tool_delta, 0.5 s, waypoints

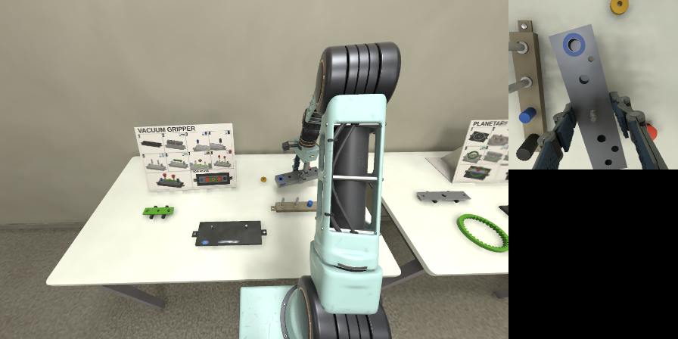R 202 588 545, 0 100 0, -28 0 96, 51. Base. Camera 674, 0 71 70, 100 0 0

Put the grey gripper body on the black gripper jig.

R551479440500500504487
